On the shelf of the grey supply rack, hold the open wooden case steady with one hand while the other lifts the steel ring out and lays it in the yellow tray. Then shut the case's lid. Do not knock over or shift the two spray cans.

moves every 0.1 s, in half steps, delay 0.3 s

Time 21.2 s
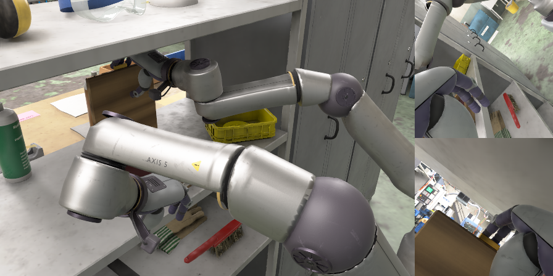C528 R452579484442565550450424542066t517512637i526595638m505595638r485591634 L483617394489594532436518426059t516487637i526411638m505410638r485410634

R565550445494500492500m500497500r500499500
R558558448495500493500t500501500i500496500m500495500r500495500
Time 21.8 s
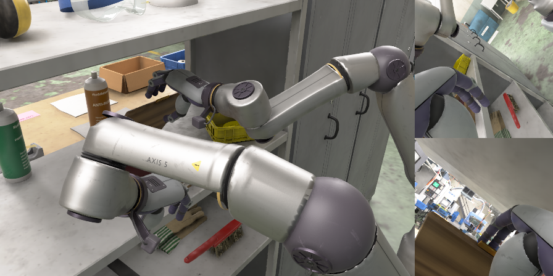C528 R477590463445570546447428545051t517519637i526587638m505587638r485589634 L483617394489594532436518426059t516487637i526411638m505410638r485410634

R524570476t500497500r500500499
R519560483498500496500t499495500r500502500
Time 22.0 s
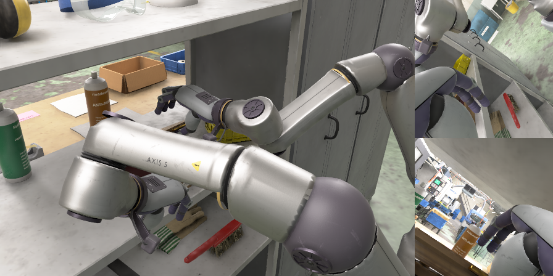C528 R481596459447571546446430546052t517518637i526586638m505587638r485586634 L483617394489594532436518426059t516487637i526411638m505410638r485410634

R515546485t499495500r500502500
R514534487t500497500
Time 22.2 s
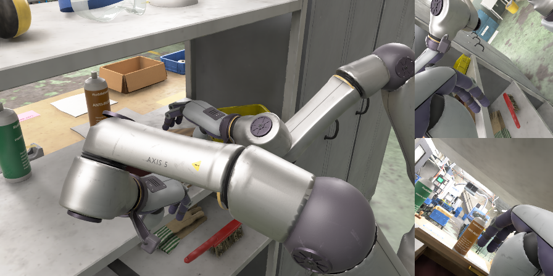C528 R486606454448573544444432548047t517522637i526584638m506586638r485583634 L483617394489594532436518426059t516487637i526411638m506410638r485410634

R511526491499502498500t500499500
R508518494
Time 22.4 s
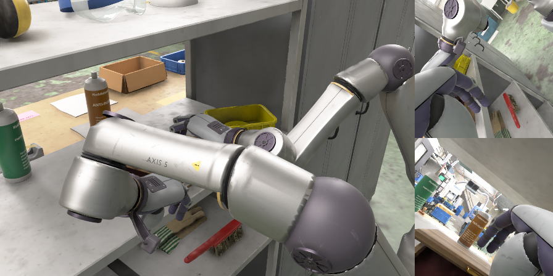C528 R488613452448574544444432548049t517519637i525584638m506585638r485584634 L483617394489594532436518426059t516487637i526411638m506410638r485410634

R505512496t500502500
R501508497
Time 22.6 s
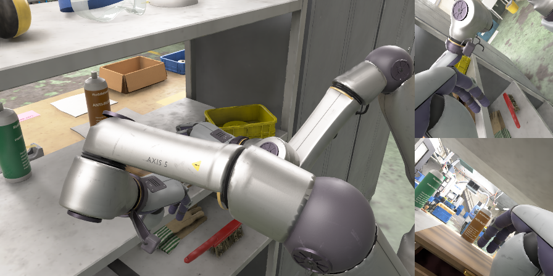C528 R490617451449574544444433548052t516516637i525584638m505585638r485585634 L483617394489594532436518426059t516487637i526411638m505410638r485410634

R500508500t500503500
R500506500
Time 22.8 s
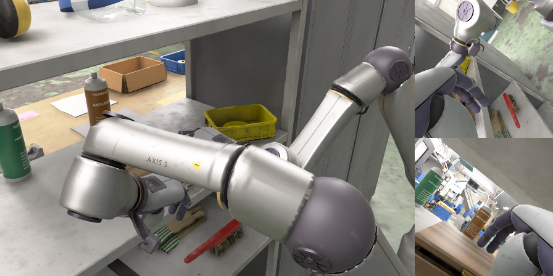C528 R491619450449574544444433548053t516515637i525584638m505585638r485585634 L483617394489594532436518426059t516487637i526411638m506410638r485410634

R500506500t500503500
R500506500t500503500
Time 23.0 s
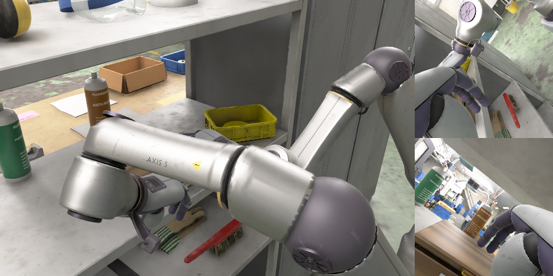C528 R491620450449574544444433548052t516516637i525584638m505585638r485585634 L483617394489594532436518426059t516487637i526411638m506410638r485410634

R501506502t501504500
hold
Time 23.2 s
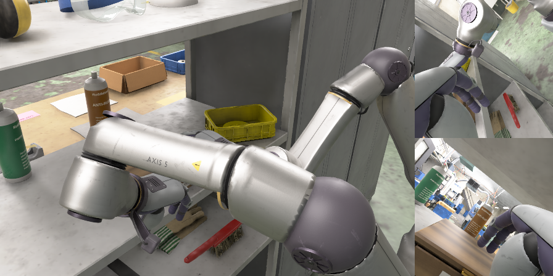C528 R491621450449574544444433549052t516516637i525584638m506585638r485585634 L483617394489594532436518426059t516487637i526411638m506410638r485410634

R498504501
R498506501
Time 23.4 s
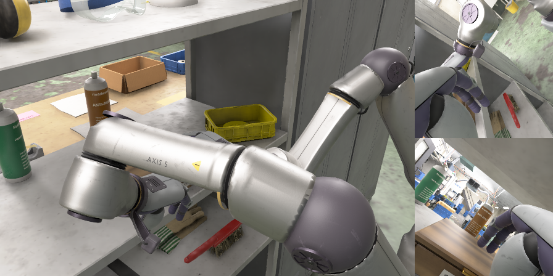C528 R491622450450574544444433549051t516517637i525584638m505585638r485585634 L483617394489594532436518426059t516487637i526411638m505410638r485410634

R500506500t500500499
Rt500499500
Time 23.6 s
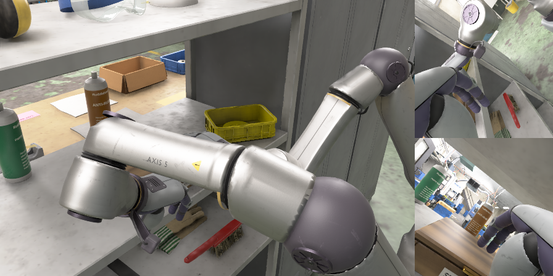C528 R491622450450574544444433549049t517519637i525584638m506585638r485585634 L483617394489594532436518426059t516487637i526411638m505410638r485410634

Rt500498500
hold
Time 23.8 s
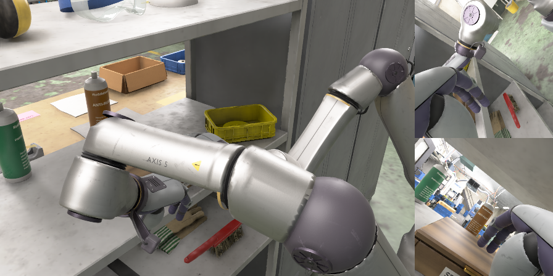C528 R491623450450574544444433548048t517520637i525584638m506585638r485585634 L483617394489594532436518426059t516487637i526411638m505410638r485410634

hold
R520492485t500494500i501506500m500505500r499506500
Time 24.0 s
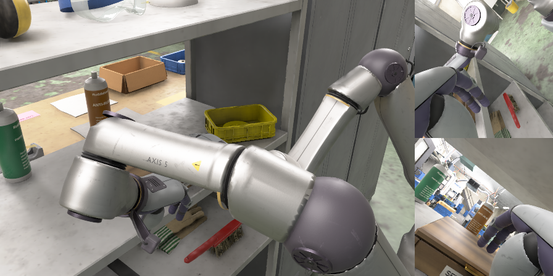C528 R491623450450574544444433549049t517519637i525584638m505585638r485585634 L483617394489594532436518426059t516487637i526411638m505410638r485410634

R538482468t500489500i501511500m500511500r499511500
R544458461t500484500i501516500m500515500r499516500
R539442465m500512500
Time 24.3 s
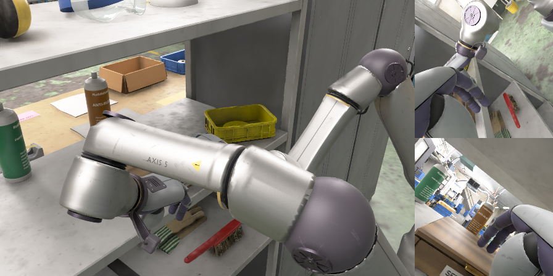C528 R492623450450575544444433549050t517518637i525584638m505585638r485585634 L483617394489594532436518426059t516487637i526411638m506410638r485410634

R535436469
R528442475
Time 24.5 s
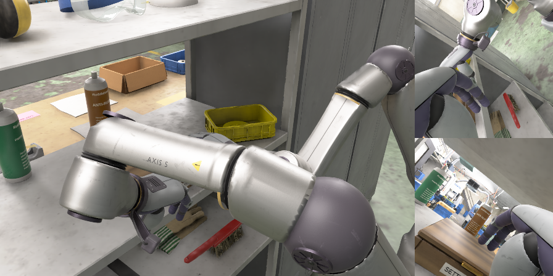C528 R495621447449574544444433548059t517514637i526590638m505590638r485590634 L483617394489594532436518426059t516487637i526411638m506410638r485410634

R523452479t500499500
R517464484
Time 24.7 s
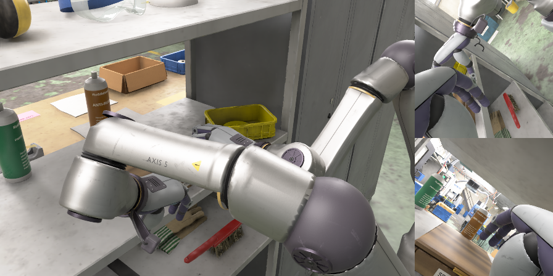C528 R500615443449574544444433548079t517504637i527599638m506599638r484600634 L483617394489594532436518426059t516487637i526411638m506410638r485410634

R508480492
hold
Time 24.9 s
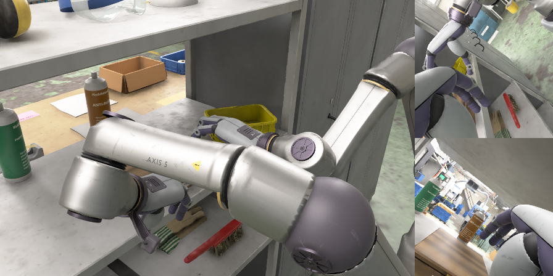C528 R504607439449574544444433548083t517502637i527601638m506602638r484602634 L483617394489594532436518426059t516487637i526411638m506410638r485410634

R500500500
hold
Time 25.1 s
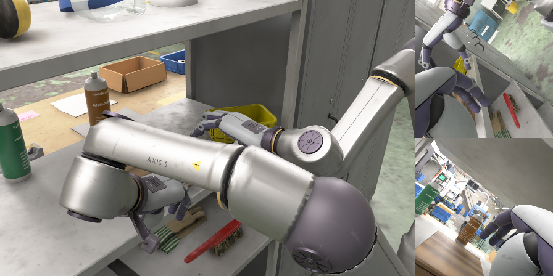C528 R505604438449574544443433548083t517501637i527601638m506602638r484602634 L483617394489594532436518426059t516487637i526411638m505410638r485410634

hold
hold
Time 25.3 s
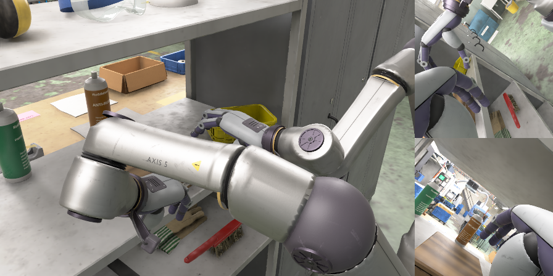C528 R506603438450574544444433549083t516501637i527601638m506602638r484602634 L483617394489594532436518426059t516487637i526411638m506410638r485410634

hold
hold
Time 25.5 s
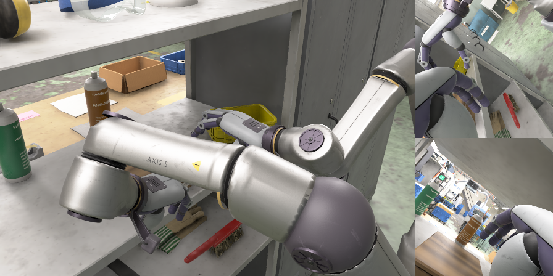C528 R506603438450574544444433549083t516501637i527601638m505602638r484602634 L483617394489594532436518426059t516487637i526411638m506410638r485410634

hold
hold
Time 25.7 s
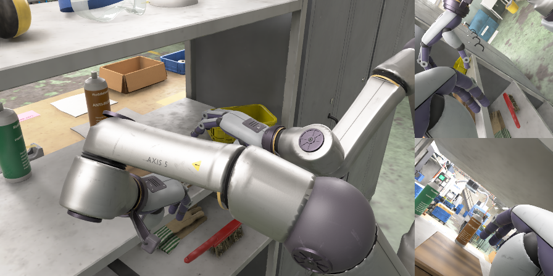C528 R506603438450574544444433549083t516501637i527601638m505602638r484602634 L483617394489594532436518426059t516487637i526411638m506410638r485410634

hold
hold
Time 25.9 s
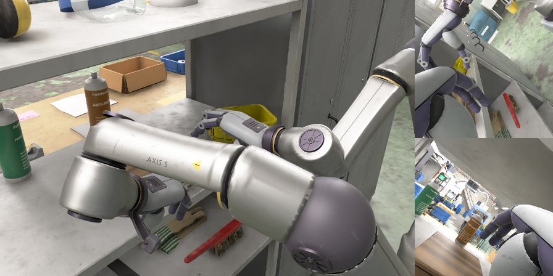C528 R506603438450574544444433549083t516501637i527601638m505602638r484602634 L483617394489594532436518426059t516487637i526411638m506410638r485410634

done
